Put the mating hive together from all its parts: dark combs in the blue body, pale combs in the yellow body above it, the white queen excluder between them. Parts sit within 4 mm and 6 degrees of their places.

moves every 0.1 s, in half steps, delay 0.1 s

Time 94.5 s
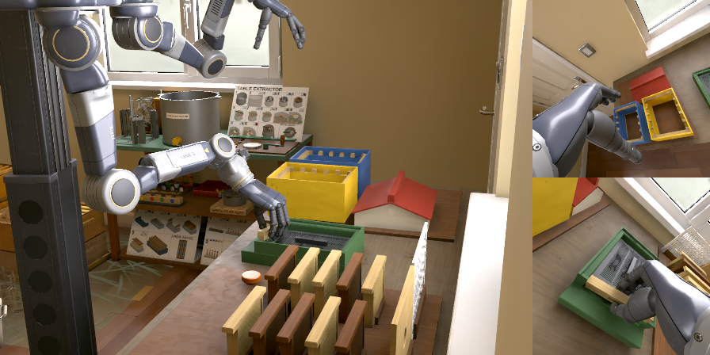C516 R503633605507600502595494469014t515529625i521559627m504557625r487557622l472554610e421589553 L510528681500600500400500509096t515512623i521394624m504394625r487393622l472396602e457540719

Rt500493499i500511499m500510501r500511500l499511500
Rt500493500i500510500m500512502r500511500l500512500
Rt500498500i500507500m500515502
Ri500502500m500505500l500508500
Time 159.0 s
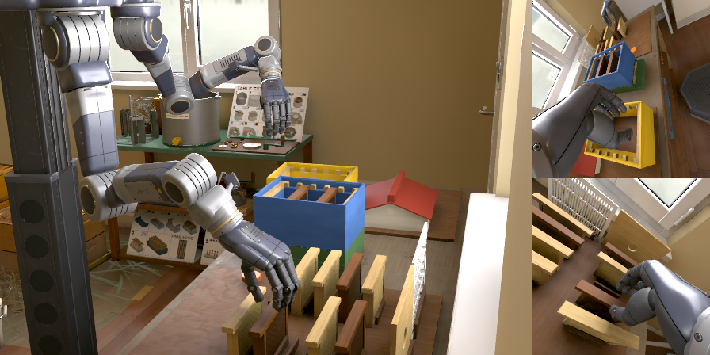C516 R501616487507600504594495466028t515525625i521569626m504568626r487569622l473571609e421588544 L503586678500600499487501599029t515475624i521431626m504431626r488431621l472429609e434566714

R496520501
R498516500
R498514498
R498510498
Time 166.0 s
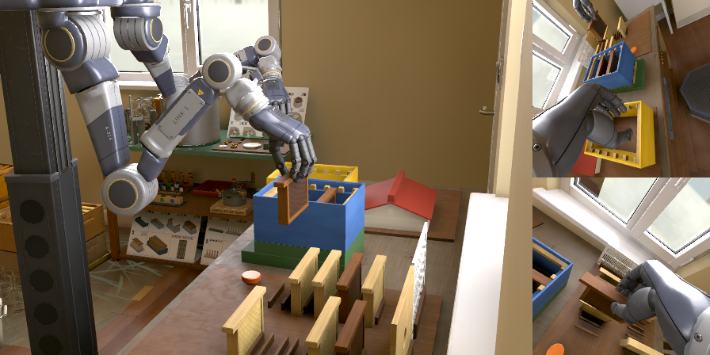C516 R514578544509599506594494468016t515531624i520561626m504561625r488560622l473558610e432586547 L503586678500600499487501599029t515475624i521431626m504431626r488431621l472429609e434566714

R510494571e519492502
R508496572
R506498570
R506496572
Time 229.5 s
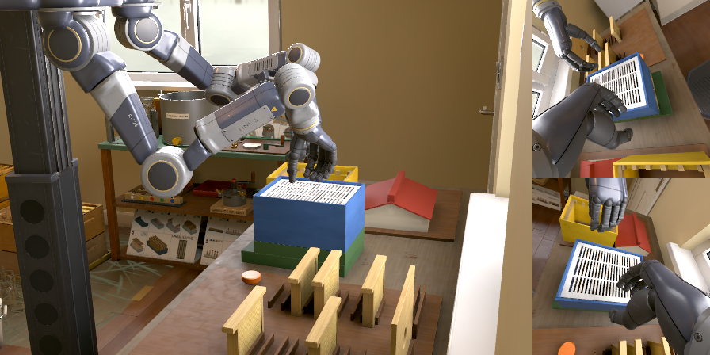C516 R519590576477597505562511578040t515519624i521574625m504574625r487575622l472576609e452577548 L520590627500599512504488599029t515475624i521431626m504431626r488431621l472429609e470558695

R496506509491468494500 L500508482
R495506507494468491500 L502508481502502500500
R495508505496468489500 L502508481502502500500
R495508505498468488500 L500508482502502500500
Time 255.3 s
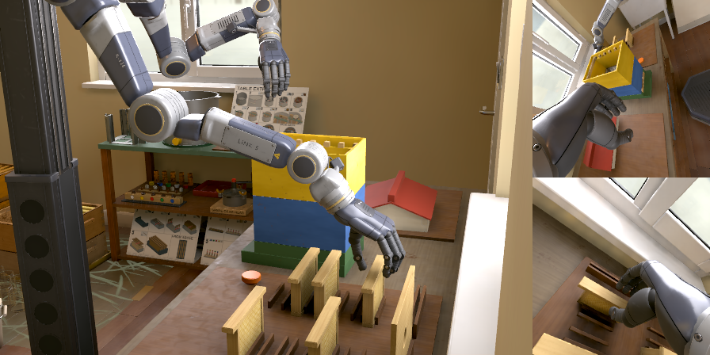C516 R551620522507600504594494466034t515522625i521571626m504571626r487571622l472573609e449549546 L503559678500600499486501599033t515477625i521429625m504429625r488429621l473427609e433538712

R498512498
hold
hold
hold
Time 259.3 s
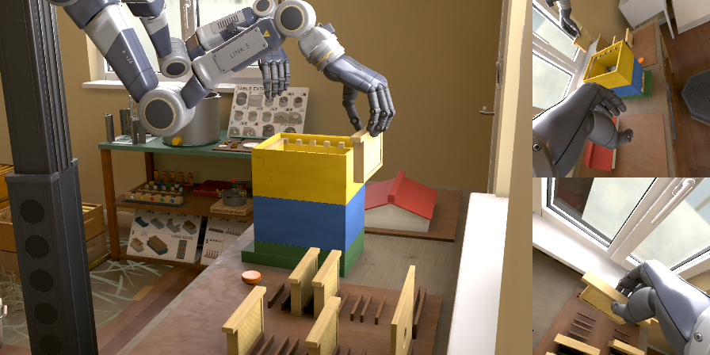C516 R546552534510599503593491464015t516531624i520562625m504561625r488560622l472558609e452547550 L503559678500600499486501599033t515477625i521429625m504429625r488429621l473427609e433538712

R461480561
R459488561
R461492563
R462492565t498514496i500492498m501497499
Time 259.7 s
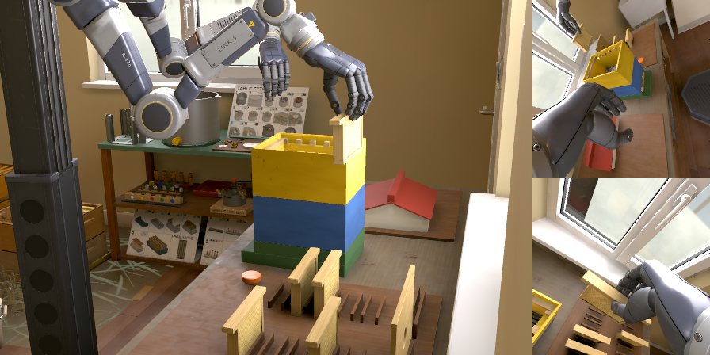C516 R539549546511599503593491464015t516531624i520562625m504561625r488560622l472558609e449550553 L502559678500600499486501599033t515477625i521429625m504429625r488429621l473427609e433538712

R464494564
R468494567
R473494569
R475496570
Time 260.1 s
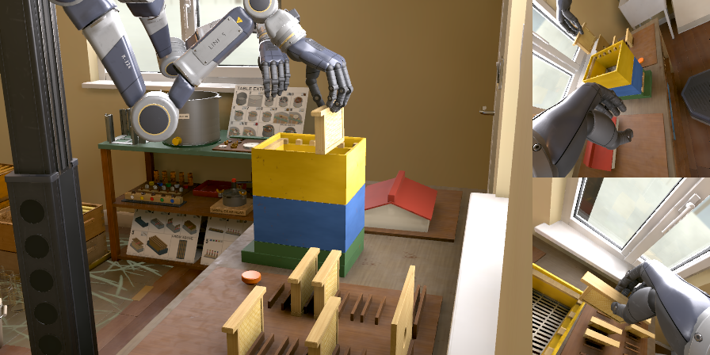C516 R532548561511599503593491464016t515531624i521562625m504561625r488560622l472558609e445552557 L503559678500600499486501599033t515477625i521429625m504429625r488429621l473427609e433538712

R479496571
R487498572
R502500571
R513504569
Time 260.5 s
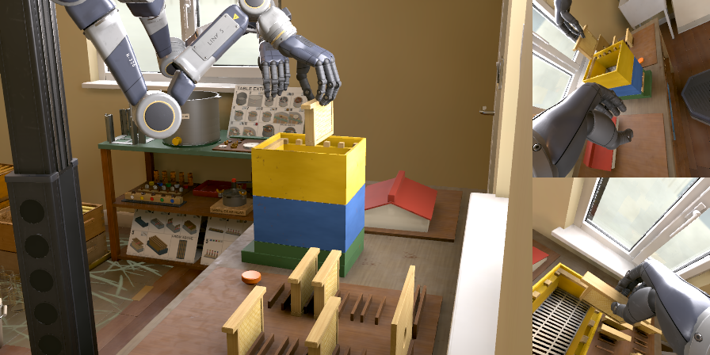C516 R529548579510599503593491464016t515531624i521562625m504561625r488560622l472558609e446551563 L502559678500600499486501599033t515477625i521429625m504429625r488429621l473427609e433538712

R516510562
R516514550
R511514535
R507510523
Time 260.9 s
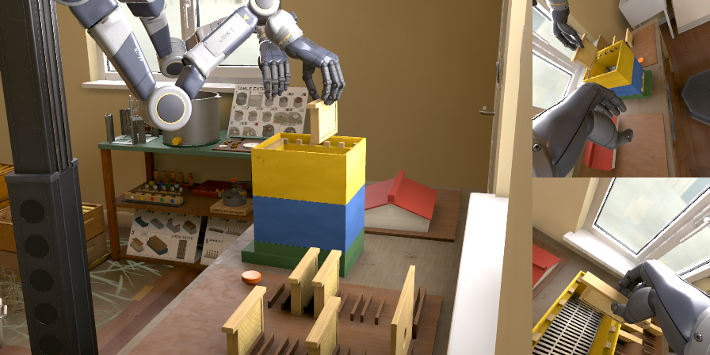C516 R533551591510599502593492464016t515531624i521562625m504561625r488560622l472558609e449549567 L503559679500600499486501599033t515477625i521429625m504429625r488429621l473427609e433538712

R502504510
hold
hold
hold
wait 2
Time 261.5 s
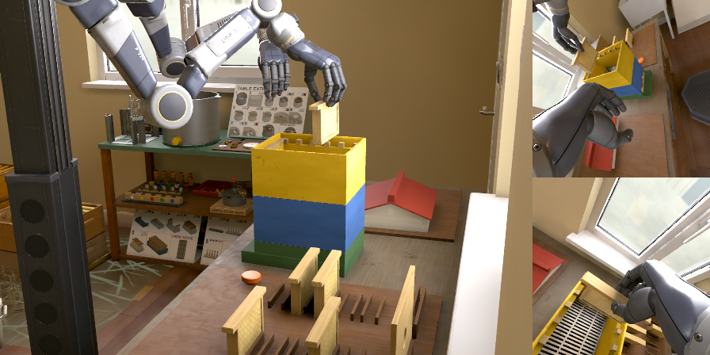C516 R534552593510599503593491464016t515531624i521562625m504561625r488560622l472558609e449549567 L503559678500600499486501599033t515477625i521429625m504429625r488429621l473427609e433538712

R497500494
hold
R495498497
hold
hold
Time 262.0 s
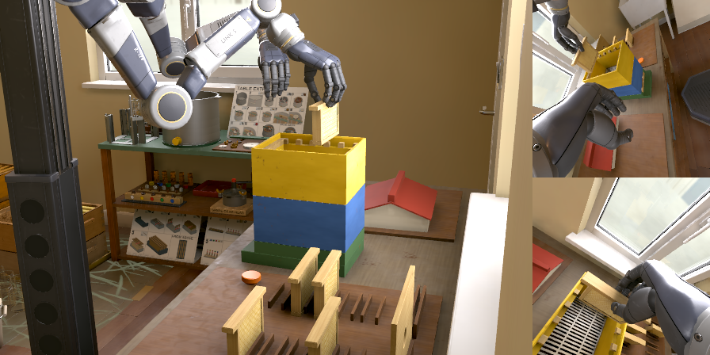C516 R534552592510599503593491464016t515531624i521562625m504561625r488560622l472558609e449549567 L503559678500600499486501599033t515477625i521429625m504429625r488429621l473427609e433538712

R498506498
R496514499500498500500
R496522499500496502500
R496528499500496502500
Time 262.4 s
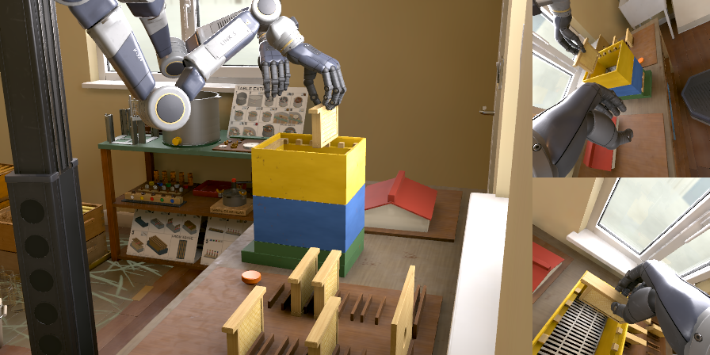C516 R533555592509600503594492466016t515531624i521562625m504561625r488560622l472558609e447550566 L503559678500600499486501599033t515477625i521429625m504429625r488429621l473427609e433538712

R496532499500496500500
R496534499
R498532498t499514496m500498500r500496498
R498532498
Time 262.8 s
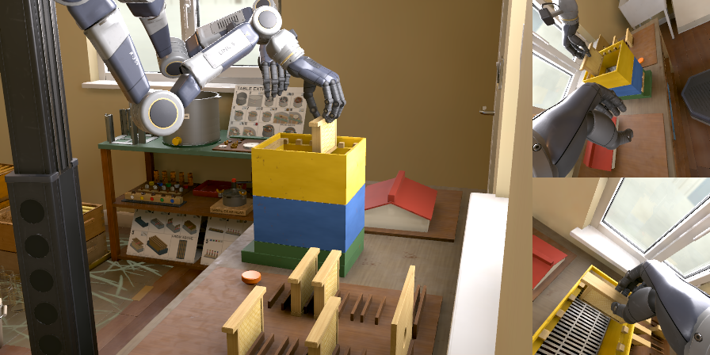C516 R533561593509600503594492467016t515531624i521562625m504561625r488560622l472558609e445551565 L503559678500600499486501599033t515477625i521429625m504429625r488429621l473427609e433538712

R498532498
R498532498
R497528496r500498499
R497524496
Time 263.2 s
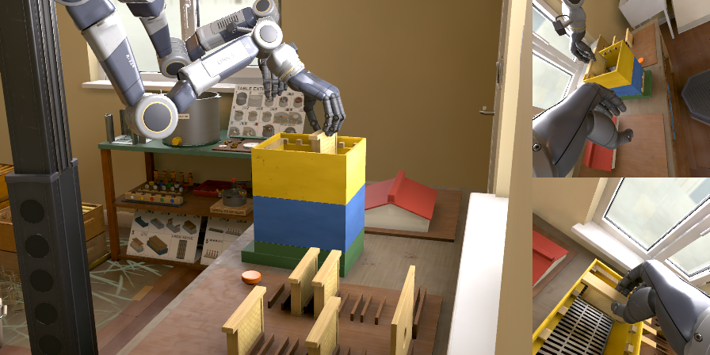C516 R533569593509600503594492467016t515531624i521562625m504561626r487560621l472558609e441553564 L503559678500600499486501599033t515477625i521429625m504429625r488429621l473427609e433538712

R497518496
R497512496
hold
R498500498
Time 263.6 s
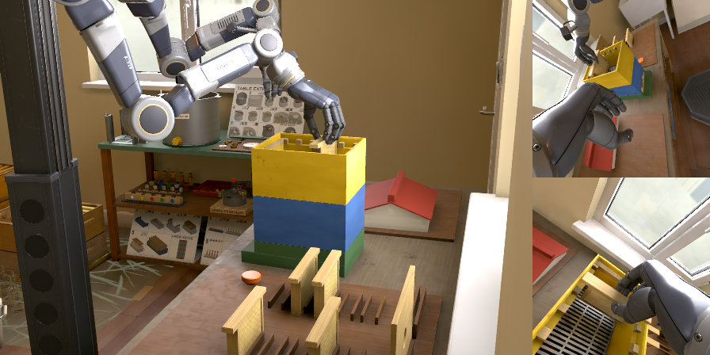C516 R533573592509600503594492467016t515531624i521562625m504561626r487560621l472558609e440554564 L503559678500600499486501599033t515477625i521429625m504429625r488429621l473427609e433538712

hold
hold
R498502498
R497506496
R495510497
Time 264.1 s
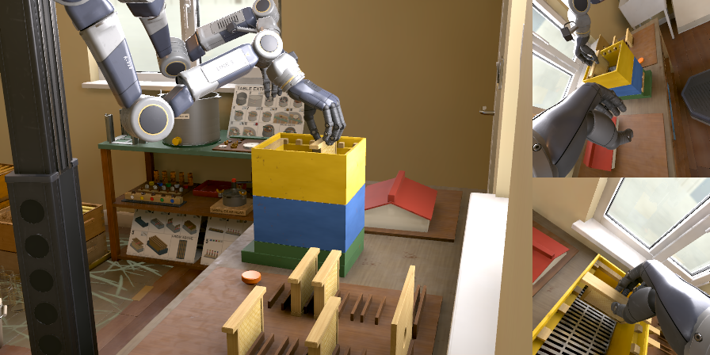C516 R533573593509600503594492467016t515531624i521562625m504561626r487560621l472558609e440554564 L503559678500600499486501599033t515477625i521429625m504429625r488429621l473427609e433538712

R495514497
R498516498
R498516498t500514496i500492498m500497499
R498514498
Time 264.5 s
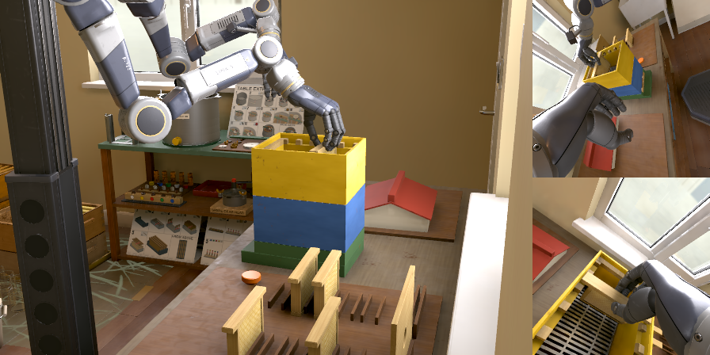C516 R533577592509600503594492467016t515531624i521562625m504561626r487560621l472558609e438554563 L503559678500600499486501599033t515477625i521429625m504429625r488429621l473427609e433538712

R498512498
R498508498
R498506498
hold
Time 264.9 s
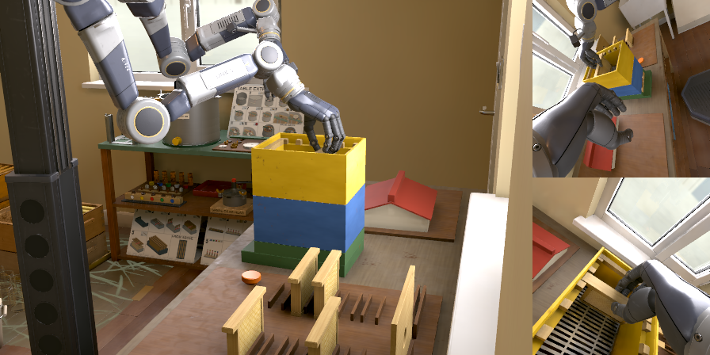C516 R533579593509600503594492467016t515531624i521562626m504561626r487560621l472558609e438555563 L503559678500600499486501599033t515477625i521429625m504429625r488429621l473427609e433538712

R498500498
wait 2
Rt500507498i500496499m500498499r500499500
Rt500499500i500499500m500499500r500499500
Rt500498500i500502500m500502500r500502500l500502500
Rt500498500i500503500m500503500r500503500l500503500
Rt500497500i500504500m500505500r500504500l500505500
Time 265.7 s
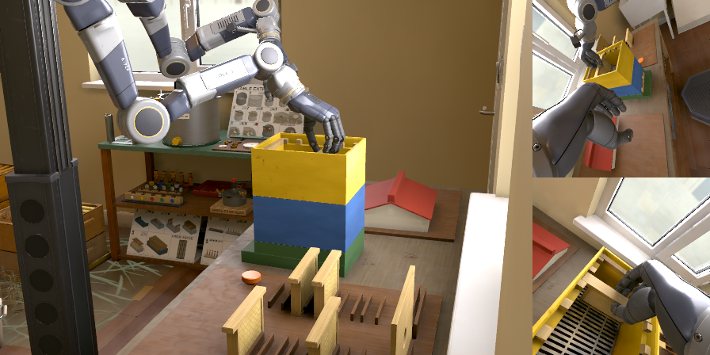C516 R533580593509600503594492467020t515529625i521564626m504563626r487562622l472560609e437555563 L503559678500600499486501599033t515477625i521429625m504429625r488429621l473427609e433538712

Rt500495500i500506500m500507500r500507500l499510500
Rt500496500m500505500l500509500
Rt500498500l500507500
Rr501502500l501503500
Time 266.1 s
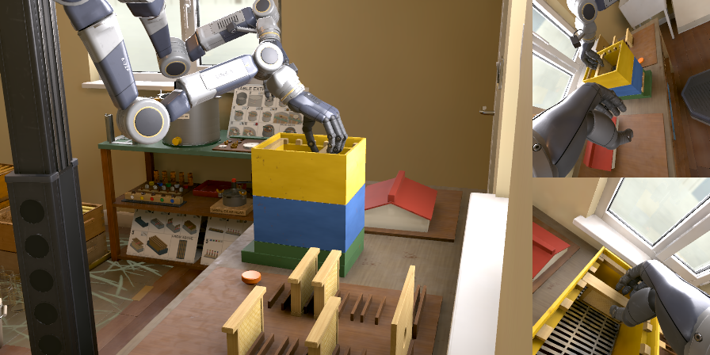C516 R533580593509600503594492467030t515525625i521569626m504569626r487568622l472569609e437555563 L503559678500600499486501599033t515477625i521429625m504429625r488429621l473427609e433538712

hold
Ri500499500
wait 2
R497480496
R497460494
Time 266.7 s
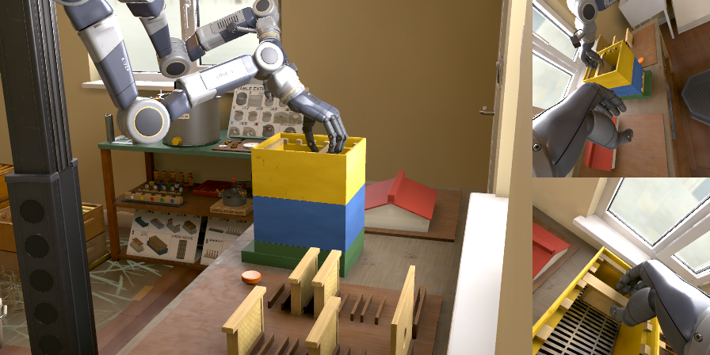C516 R533578592509600503594492467030t515524625i521568626m504569626r488569622l472571609e438555563 L503559678500600499486501599033t515477625i521429625m504429625r488429621l473427609e433538712

R497448482
R495446466500500502500
R492460440
R489478421500500502500
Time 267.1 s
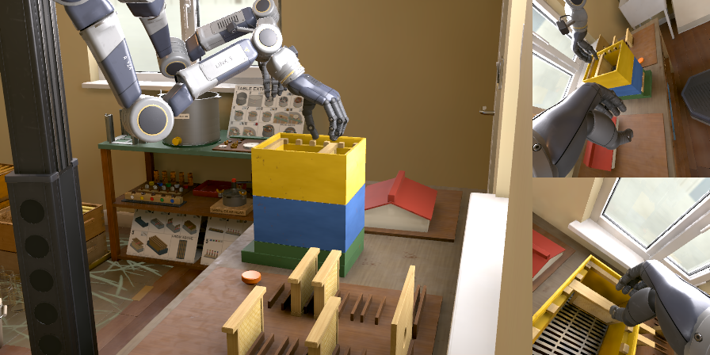C516 R533568588509600503594493467030t515524625i521568626m504569626r488569622l472571609e440554563 L503559679500600499486501599033t515477625i521429625m504429625r488429621l473427609e433538712

R489490411
R489496411500500502500
R491498412
R493498412500502502500
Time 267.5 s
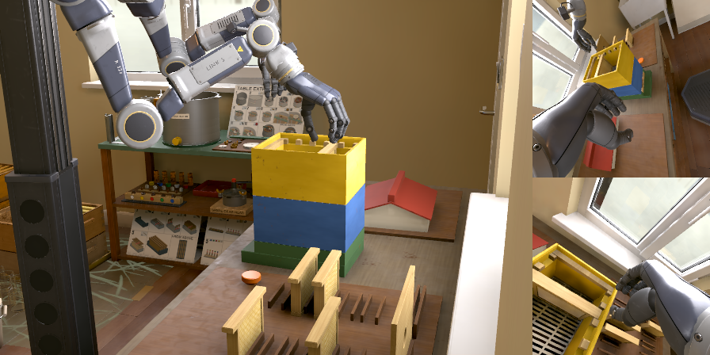C516 R531566566507600503594494467030t515524625i521568626m504569626r488569622l472571609e436556558 L502559678500600499486501599033t515477625i521429625m504429625r488429621l473427609e433538712

R493500414
R495504413
R499512413
R500520414
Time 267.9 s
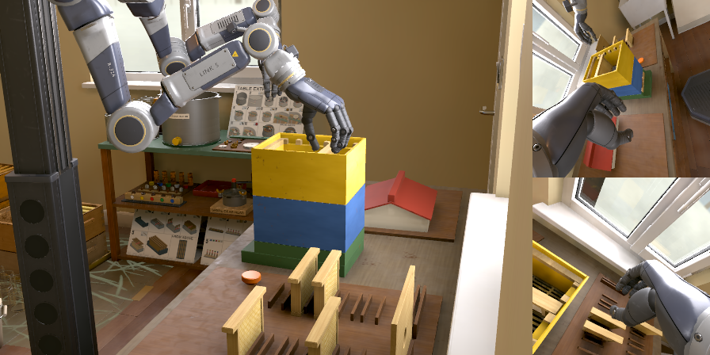C516 R530567550507600504594495466030t515524625i521568626m504569626r488569622l472571609e434556555 L503559678500600499486501599033t515477625i521429625m504429625r488429621l473427609e433538712

R498526417
R498530419
R499536421
R499538423
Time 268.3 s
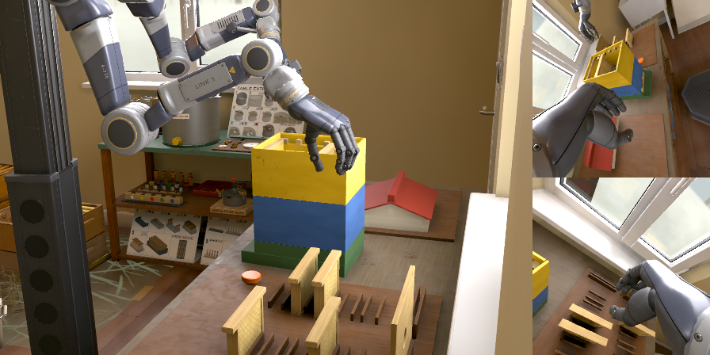C516 R531574531506600504594495466030t515524625i521568626m504569626r488570622l472571609e433557552 L503559678500600499486501599033t515477625i521429625m504429625r488429621l473427609e433538712

R500540425
R498542427
R496546427
R494548428
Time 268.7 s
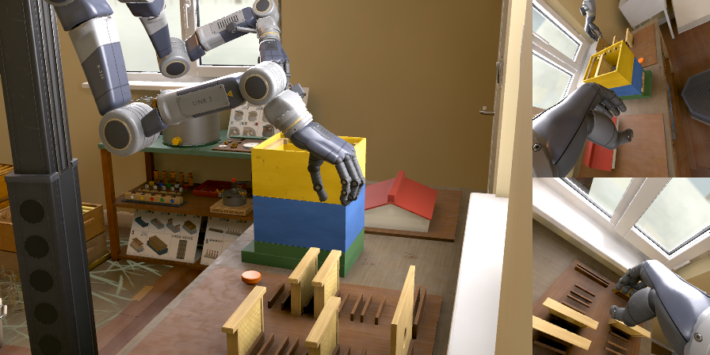C516 R531583515506600504594495466030t515524625i521568626m504569626r488570622l472571609e434556549 L503559678500600499486501599033t515477625i521429625m504429625r488429621l473427609e433538712

R492550428
R492550428
R489550431
R483552434
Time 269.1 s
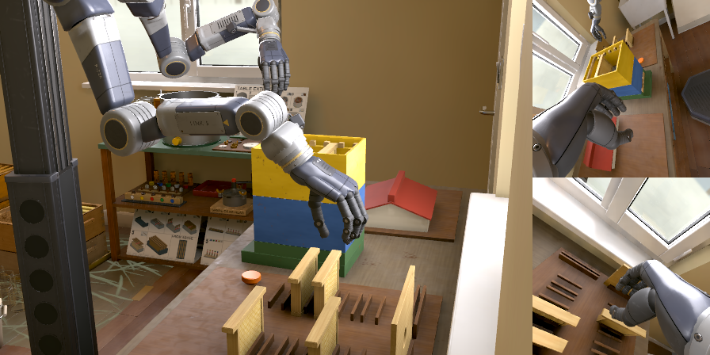C516 R529596498506600504594495466030t515524625i521568626m504569626r488570622l472571609e436555544 L503559678500600499486501599033t515477625i521429625m504429625r488429621l473427609e433538712

R481550432
R479548433
R479548443
R481546455
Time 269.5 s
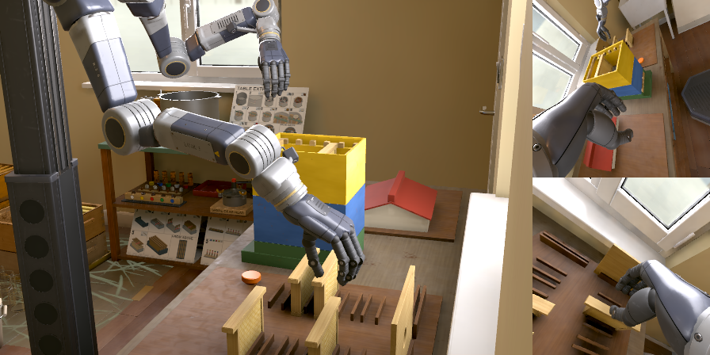C516 R525607484506600504594495466030t515524625i521568626m504569626r488570622l472571609e438553538 L502559678500600499486501599033t515477625i521429625m504429625r488429621l473427609e433538712

R485536466
R490522478
R494510489
hold
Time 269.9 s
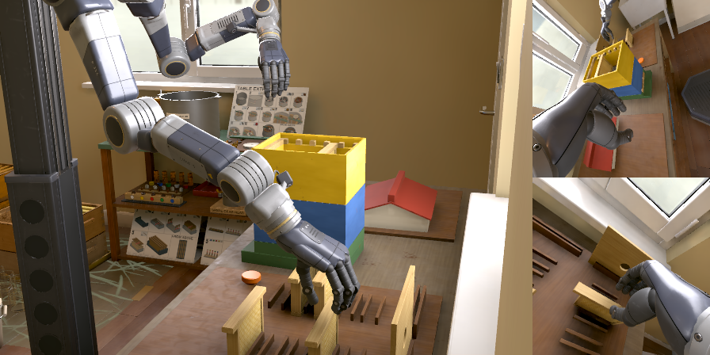C516 R523613478507600504594495466030t515524625i521568626m504569626r488570622l472571609e439552535 L503559678500600499486501599033t515477625i521429625m504429625r488429621l473427609e433538712

hold
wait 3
R498500502
hold
hold
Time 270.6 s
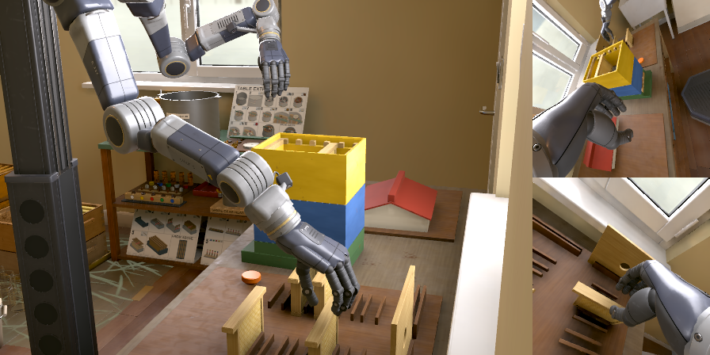C516 R523613478507600503594495466030t515524625i521568626m504569626r488570622l472571609e439552535 L503559678500600499486501599033t515477625i521429625m504429625r488429621l473427609e433538712

hold
R496502503
R496508503
R496514503
R496516501
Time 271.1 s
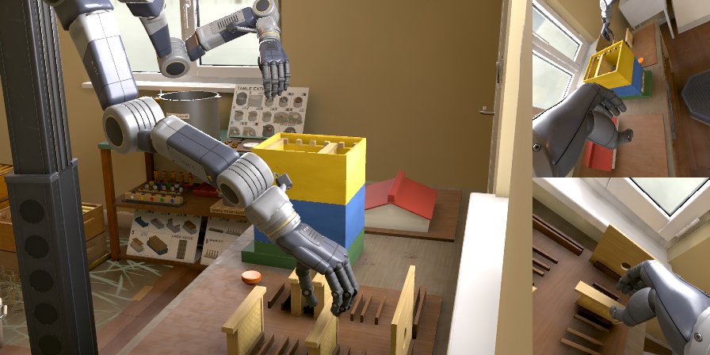C516 R523615479507600503594495466030t515524625i521568626m504569626r488570622l472571609e439552536 L502559678500600499486501599033t515477625i521429625m504429625r488429621l473427609e433538712

R494518499
R494518499
R496516501
R496514503
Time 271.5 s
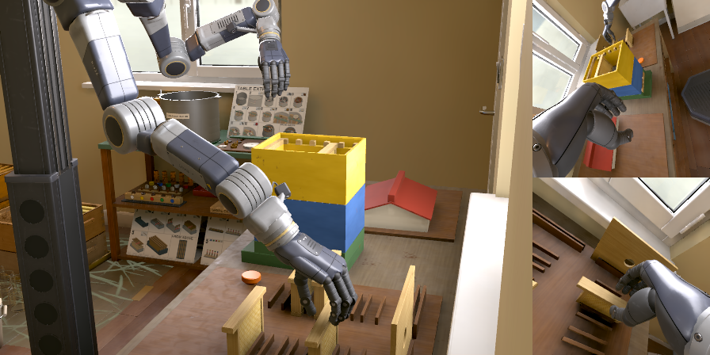C516 R523619479507600503594495466030t515524625i521568626m504569626r488570622l472571609e439552535 L503559678500600499486501599033t515477625i521429625m504429625r488429621l473427609e433538712

R496510501
R496508501
hold
hold
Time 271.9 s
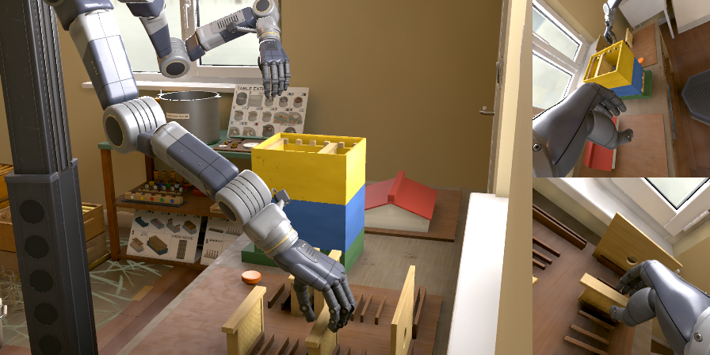C516 R522621479507600503594495466030t515524625i521568626m504569626r488570622l472571609e439551535 L503559678500600499486501599033t515477625i521429625m504429625r488429621l473427609e433538712

hold
Rt500506500i500493500m500494500r500495500l500495500
hold
Rt500506500i500493500m500494500r500495500l500495500
Rt500505499i500493499m500494499r500495500l500495500
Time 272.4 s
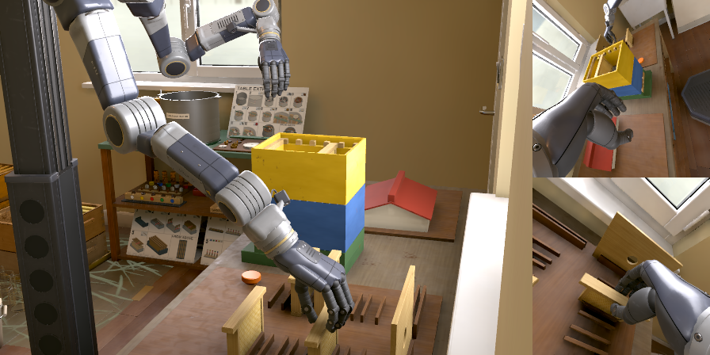C516 R522621479507600503594495466020t515529625i521563626m504564626r488565622l472567609e439551535 L503559678500600499486501599033t515477625i521429625m504429625r488429621l473427609e433538712

Rt500500499i500498499m500494499r500495500l500495500
Rm500496499r500495500l500495500
Rt501508499i500496499m500500499r500493500l500494500
Rt501515497i500493498m500500499
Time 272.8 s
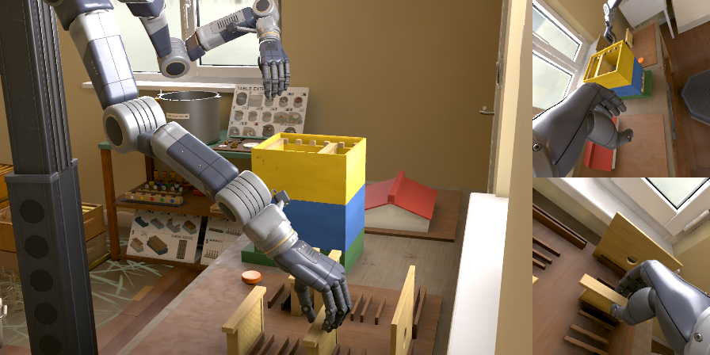C516 R522621479507600503594495466018t515527624i521561625m504560625r488560622l472561609e439551535 L503559678500600499486501599033t515477625i521429625m504429625r488429621l473427609e433538712

Rt501518495i499491497m500499499r500498499
Ri499491497m500497499r500496498
hold
Rr500496498
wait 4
R498482500
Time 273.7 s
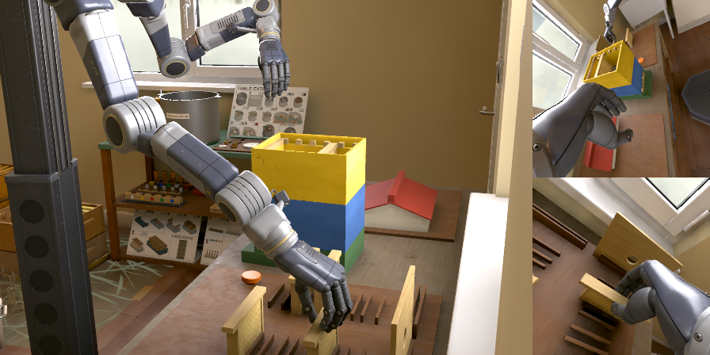C516 R522621479507600503594495466016t515530624i521560625m504561625r487560622l472557609e439551535 L503559678500600499486501599033t515477625i521429625m504429625r488429621l473427609e433538712

R498464500
R498442500
R496426499
R498420498
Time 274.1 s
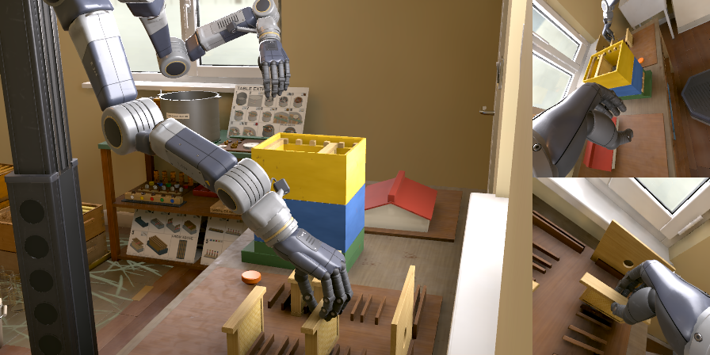C516 R522612479507600503594495466016t515530624i521560626m504560625r487559622l472557609e438553537 L503559678500600499486501599033t515477625i521429625m504429625r488429621l473427609e433538712

R500422500502500500500
R498424502
R497426507t500515496i500490497m500499500r501498499
R497428517
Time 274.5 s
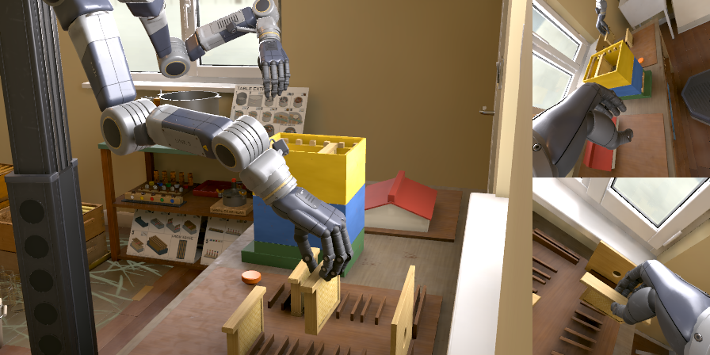C516 R522597479507600504594495466015t515530624i521561626m504560625r487559621l472557609e438553537 L502559678500600499486501599033t515477625i521429625m504429625r488429621l473427609e433538712

R497430529
R498434541
R497438547500502500500
R498442551
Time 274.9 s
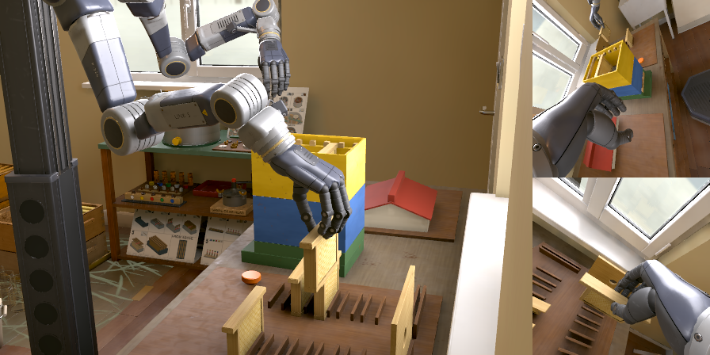C516 R522580487507600504594494466016t515530624i521560626m504561625r488560622l472557609e437554540 L502559678500600499486501599033t515477625i521429625m504429625r488429621l473427609e433538712

R498446553
R497448558
R495452560
R496454562
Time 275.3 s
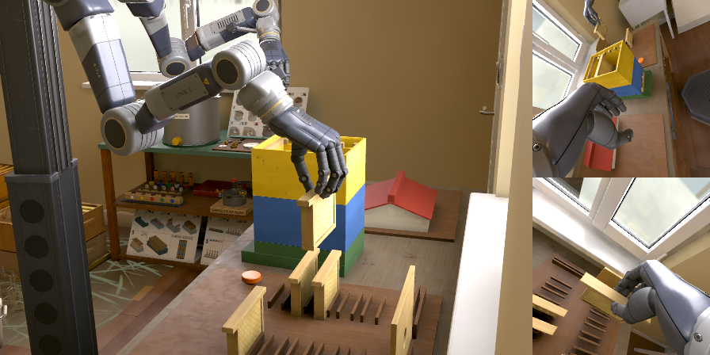C516 R522568499507600503594494465016t515530624i521560626m504561625r488560622l472557609e436555543 L503559678500600499486501599033t515477625i521429625m504429625r488429621l473427609e433538712

R496456564502500500500
R496460564
R496462564
R497466566
